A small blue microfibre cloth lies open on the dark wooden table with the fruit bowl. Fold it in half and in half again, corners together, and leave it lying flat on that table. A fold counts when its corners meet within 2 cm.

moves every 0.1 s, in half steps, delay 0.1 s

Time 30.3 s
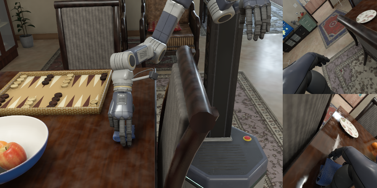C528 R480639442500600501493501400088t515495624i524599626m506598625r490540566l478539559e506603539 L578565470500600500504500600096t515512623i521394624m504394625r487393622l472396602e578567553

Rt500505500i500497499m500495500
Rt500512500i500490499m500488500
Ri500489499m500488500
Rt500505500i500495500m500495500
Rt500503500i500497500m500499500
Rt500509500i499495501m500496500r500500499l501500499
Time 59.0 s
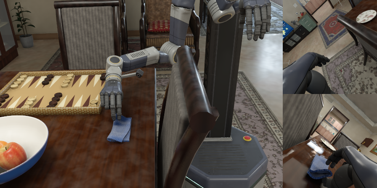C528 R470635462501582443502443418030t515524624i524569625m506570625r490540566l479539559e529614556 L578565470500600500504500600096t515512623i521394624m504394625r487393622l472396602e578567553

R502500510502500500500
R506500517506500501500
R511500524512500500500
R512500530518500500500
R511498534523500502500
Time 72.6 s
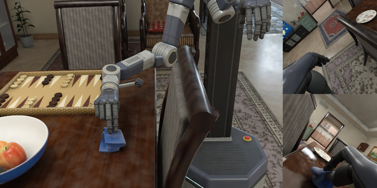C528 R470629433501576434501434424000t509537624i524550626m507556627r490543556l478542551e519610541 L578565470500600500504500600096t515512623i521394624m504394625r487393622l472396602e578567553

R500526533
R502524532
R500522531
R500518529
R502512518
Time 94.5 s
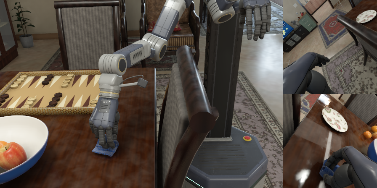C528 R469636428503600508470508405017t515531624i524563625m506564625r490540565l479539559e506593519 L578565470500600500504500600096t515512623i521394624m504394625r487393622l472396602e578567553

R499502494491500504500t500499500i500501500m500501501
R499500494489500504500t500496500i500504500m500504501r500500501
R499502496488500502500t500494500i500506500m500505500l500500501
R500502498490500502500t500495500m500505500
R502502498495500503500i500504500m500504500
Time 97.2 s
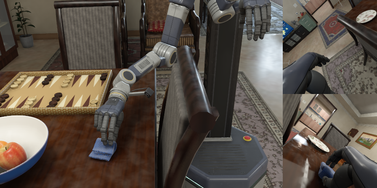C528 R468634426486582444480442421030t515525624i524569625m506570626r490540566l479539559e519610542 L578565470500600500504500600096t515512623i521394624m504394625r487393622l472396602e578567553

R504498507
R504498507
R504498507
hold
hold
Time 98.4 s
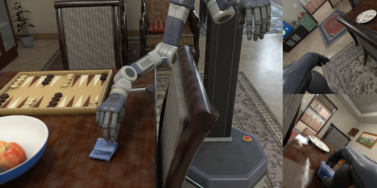C528 R469633429486583446480444420028t515525624i524569625m506569626r490540566l479539559e520611544 L578565470500600500504500600096t515512623i521394624m504394625r487393622l472396602e578567553

R498476482533506491500i500499500r500500501l501500500
R491482467544512487500
R489492464540514488500r500500501l500500501
R490502469531510492500
R497504484518506496500
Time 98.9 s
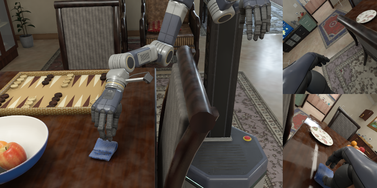C528 R468629424492597477468476408026t515526624i523567625m506568626r490540566l479539560e511601527 L578566470500600500504500600096t515512623i521394624m504394625r487393622l472396602e578567553

R501500496504502499500
hold
hold
R502510510509500496500t500496500i500504500m500504500
R503522516517500494500t500494500i500506500m500506500
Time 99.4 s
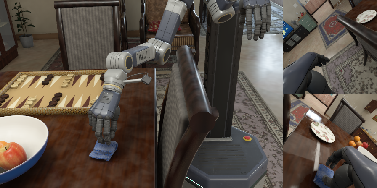C528 R468629423493598482466480408026t515526624i523567625m506568626r490540566l479539560e510600526 L578565470500600500504500600096t515512623i521394624m504394625r487393622l472396602e578567553

R504526511513500495500
R503526505
R502526502
R502526502
R502514502
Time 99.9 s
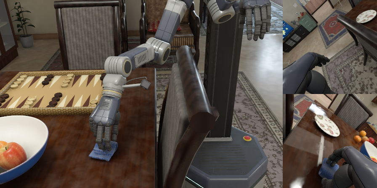C528 R468636425497600491466490407038t515521624i523573625m506574626r490540566l479539560e510599525 L578565470500600500504500600096t515512623i521394624m504394625r487393622l472396602e578567553

hold
hold
R500500498508500498500t500505500i500496500m501496500
R499498494515500495500t500506500m500495500
R499498494517500494500i500495500m500495500
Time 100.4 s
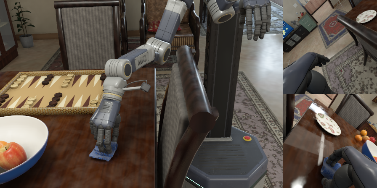C528 R468637425497600492466492406036t515521624i523572625m506573625r490540566l479539560e509598524 L578565470500600500504500600096t515512623i521394624m504394625r487393622l472396602e578567553

R499500494517500494500t500505500i500495500m500495500
R499500494515500495500i500495500m500495500
R499500496513500495500i500499500m500499500r500500499l500500499
R499500496511500496500t500503500i500499500m500498500r500500498l500500498
R499500496509500496500i500499500r500500497
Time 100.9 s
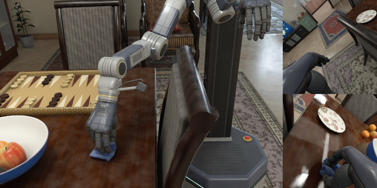C528 R467636423503600507466508406022t515528624i523566625m506566625r490540566l478539560e506590515 L578565470500600500504500600096t515512623i521394624m504394625r487393622l472396602e578567553

R500500498506500499500t500502499l501501498
Rt500502499i500499500m500499500
Ri500499500m500499500
hold
Rr500500499
Rt500501500m500499500
hold
R502500500491500504500t500500501m500501500r499500500
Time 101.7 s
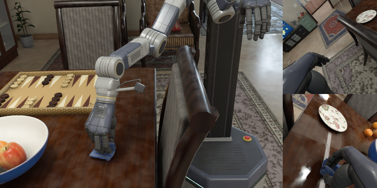C528 R467636423504599512466513407018t515531624i523564625m506564625r490540563l479540557e505586512 L578565470500600500504500600096t515512623i521394624m504394625r487393622l472396602e578567553

R502498500481500506500t500497500i500502500m500502500r500500502l500500501
R500498502481500506500t500496500i500503500m500504500r500500502l500500502
R500498502479500508500t500496500i500504500r500500502
R503496504464496513500i500502500r500500502
R506494507448492517500t500499500l500499501e530564576
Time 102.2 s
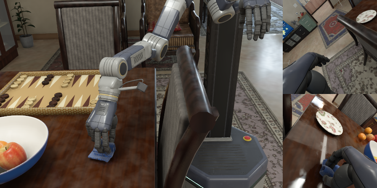C528 R467636422499600498466497406024t515527624i523566625m506566625r490540565l479540559e507594518 L578565470500600500504500600096t515512623i521394624m504394625r487393622l472396602e578567553

R508494511444490517500e532556577
R508494511444488515500e532542565
R502496508457492511500e525526542
R497498505479498506500
hold
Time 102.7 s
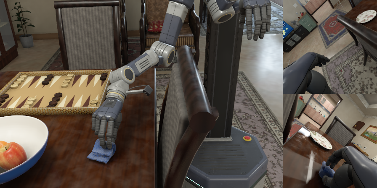C528 R467634422487586451477450417026t515526624i523567625m506567625r490540566l479539560e516607537 L578565470500600500504500600096t515512623i521394624m504394625r487393622l472396602e578567553

hold
hold
R502500502
R503500504498500500500t500505500i500496500m500496500
R503500504496502501500
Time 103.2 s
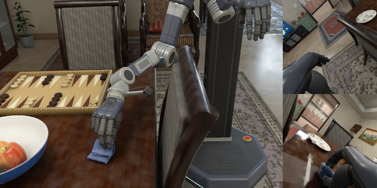C528 R467634422486586450478448417024t515527624i523566625m506567625r490540566l479539560e516608537 L578565470500600500504500600096t515512623i521394624m504394625r487393622l472396602e578567553

R501500506492504502500i500496500m500496500
R503500505488504502500t500501500i501500500m500501500
R504500507489502504500t500501500i500499500m500500501r500500499l500500499
R504500507491502504500m500499500
R501500506491502504500m500499500
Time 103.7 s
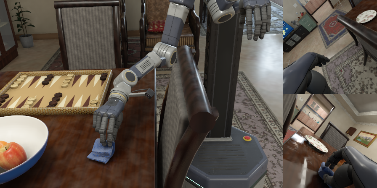C528 R468633423483581444477441422019t515530624i524563625m506565626r490540566l479539559e518609539 L578565470500600500504500600096t515512623i521394624m504394625r487393622l472396602e578567553

R501500506490504502500m500499500r500500499
R503502504500502500500t500502500m500499500
R502500498514500497500
R499500494525500493500i500499500
R497504495531502490500l501500499
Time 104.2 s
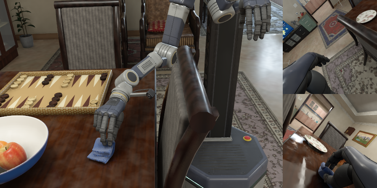C528 R468633423483583446475444421017t515531625i524563625m506563626r490540565l478539559e519610540 L578565470500600500504500600096t515512623i521394624m504394625r487393622l472396602e578567553

R497504495533504489500m500499500
R499504494533502489500i500499500
R496506493533502489500
R496506493533502489500i500499500
R498506492533502489500m500499500l500500501
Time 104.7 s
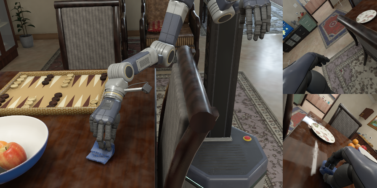C528 R467635422493597478469477408015t515532625i524562626m506562626r490540564l479539558e513602526 L578565470500600500504500600096t515512623i521394624m504394625r487393622l472396602e578567553

R498508492531502492500
R498506492525500493500i500499500
R500504498513500495500t500501500
hold
Rt500502500r500500501
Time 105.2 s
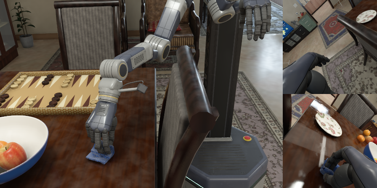C528 R466637421499600496467496406014t515532625i524561626m506561625r490540564l479539559e509594518 L578565470500600500504500600096t515512623i521394624m504394625r487393622l472396602e578567553

Ri500499500m500499500
Rt500505499i500497499m500498499
Rt501509497i499495498m500495498r500501498l500501499
Rt501514496i499493498m500493498r500500497l500500497
Rt501513495i499493498m499493497
R502496502t501512496m499494498r500500497l501501498
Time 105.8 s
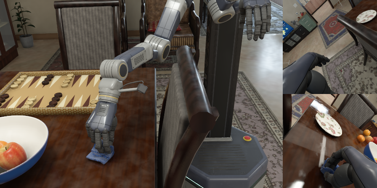C528 R466637421498600496467495406007t515537624i524559625m507559625r491540563l479539557e509594518 L578565470500600500504500600096t515512623i521394624m504394625r487393622l472396602e578567553

R502482502r500500497l501501498
R501470504l501501498
R501462506500498500500r499500497l500500498
R504458507500496500500l500500498
R506454509498494500500t501512496r500501497l500500498
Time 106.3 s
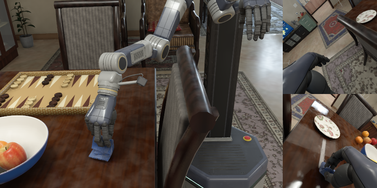C528 R466630422499600496468496405006t515537624i524558625m506558625r490540559l479540554e508594518 L578565470500600500504500600096t515512623i521394624m504394625r487393622l472396602e578567553

R507452513498492500500r500501498l500501498
R511450522498486500500
R515452532496482501500r500501499e487504519
R519460541496478501500l500501499
R518470549496478501500r500501499
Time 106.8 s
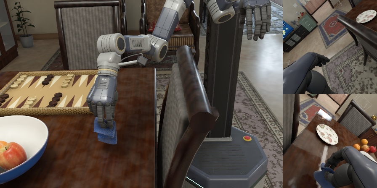C528 R469617427498600493480493402006t516537624i524558625m506558625r490541557l478541552e506595521 L578565470500600500504500600096t515512623i521394624m504394625r487393622l472396602e578567553

R517480554498478500500r499502499
R517488554498480500500
R513494546498484498500
R509498535500490498500
R506498517
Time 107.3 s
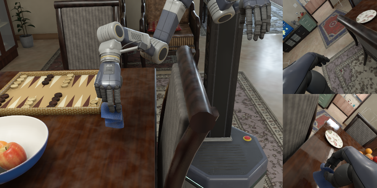C528 R473612441500599490498490401006t516537624i524559625m506558625r490543556l478542551e507600530 L578565470500600500504500600096t515512623i521394624m504394625r487393622l472396602e578567553

R503500505500498500500
hold
hold
hold
hold
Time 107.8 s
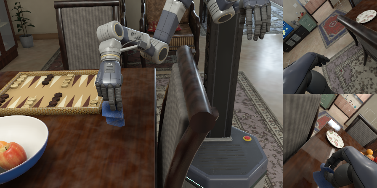C528 R473612442500599490499490401006t516537624i524559625m506558625r490543556l478542551e507601530 L578565470500600500504500600096t515512623i521394624m504394625r487393622l472396602e578567553

hold
hold
hold
R502510502516500501500
R502520502533500500500
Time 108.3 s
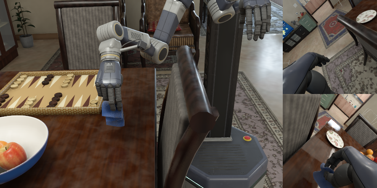C528 R473613442500600492499492400006t516537624i524559625m506558625r490543556l478542551e507601530 L578565470500600500504500600096t515512623i521394624m504394625r487393622l472396602e578567553

R502532500543500500500
R501542496547500501500t500512496m500495498
R502542489537500501500i499494498
R502536481523500502500
R501530475511500502500
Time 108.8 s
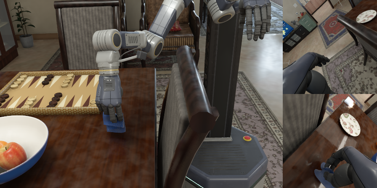C528 R473623440500595530499530405006t516537624i524558625m506557624r490543556l478542551e502588517 L578566470500600500504500600096t515512623i521394624m504394625r487393622l472396602e578567553

R501528473
R500528471496500501500
R500530471492500500500
R501528473486500501500
R501526475482500502500
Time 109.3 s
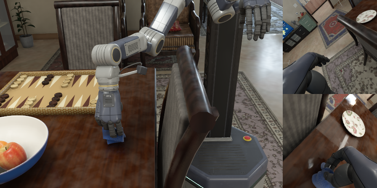C528 R473631432500596526499526404006t516537624i524558625m506557624r490543556l478542551e503586513 L578565470500600500504500600096t515512623i521394624m504394625r487393622l472396602e578567553

R502526479476500501500
R503526483471500500500i499494498m500495498
R502524489471500500500t500513496
R501520496476500501500
R502512502484500501500
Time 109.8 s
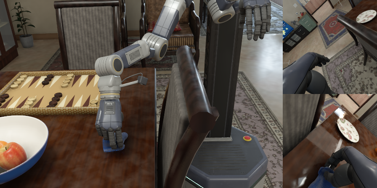C528 R473637427500600505499505400006t516538624i524559625m506558625r490543556l478542551e506592518 L578565470500600500504500600096t515512623i521394624m504394625r487393622l472396602e578567553

hold
R502508502
hold
hold
R502492500496500499500
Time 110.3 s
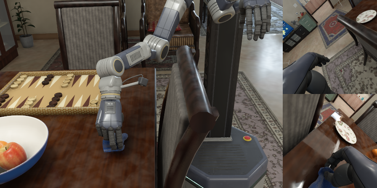C528 R473638427499600500499500400006t516538624i524559625m506558625r490543556l478542551e507595520 L578565470500600500504500600096t515512623i521394624m504394625r487393622l472396602e578567553

R502478498490500500500
R503468493482500500500i498493498
R502462491473500499500
R503466493469500500500m500494497
R503478495471500500500i499492497
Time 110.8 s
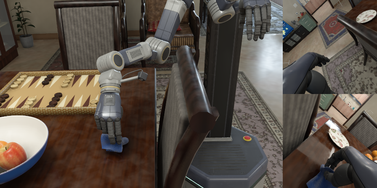C528 R473630424500599483499483401005t516538624i523559626m506558625r490543556l478542551e509598523 L578565470500600500504500600096t515512623i521394624m504394625r487393622l472396602e578567553

R502488498482500500500
hold
hold
hold
hold
R501512506
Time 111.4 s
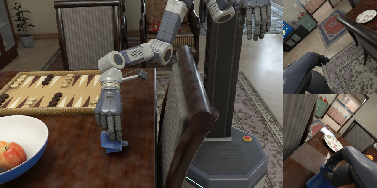C528 R473628423500596473499473404005t516538624i524559625m507558625r490543556l478542551e511601526 L578565470500600500504500600096t515512623i521394624m504394625r487393622l472396602e578567553

R500524510
R501528514
R503528514504500501500
R503526514515500501500
R502522512524500499500e478482484
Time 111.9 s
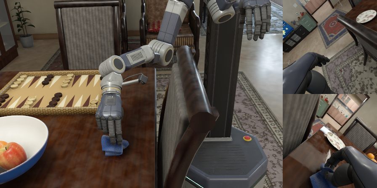C528 R473634425500597474499474403005t516538624i524559625m507558625r490543556l478542551e513602528 L578565470500600500504500600096t515512623i521394624m504394625r487393622l472396602e578567553

R502518508529500500500
R501516506527500501500
R503510504516500501500
hold
hold
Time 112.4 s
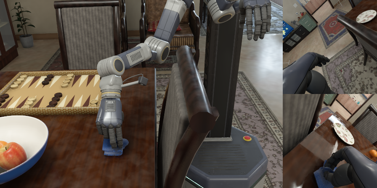C528 R473637428500600495499495400005t516538624i524558625m506558624r490543556l478542551e508597523 L578565470500600500504500600096t515512623i521394624m504394625r487393622l472396602e578567553

hold
R503490505
R503470505504498499500
R502450508506498501500
R500440512510500500500
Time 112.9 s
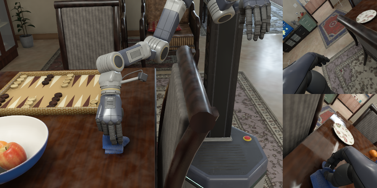C528 R473631429500600498500498400005t516538624i524558625m506558625r490543556l478542551e507596522 L577566470500600500504500600096t515512623i521394624m504394625r487393622l472396602e578567553

R501444524518500500500
R501454536524500499500
R501468536526500499500
R502480530522500500500t500513495
R504492520512500500500
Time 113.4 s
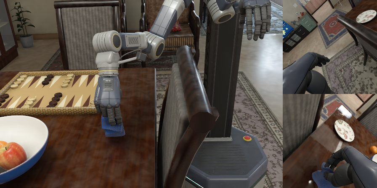C528 R473621437500599517499517401005t516537624i524558625m506557624r490543556l478542551e503591520 L578565470500600500504500600096t515512623i521394624m504394625r487393622l472396602e578567553

R502498508504500501500i499493498
hold
hold
hold
R504514497506500499500
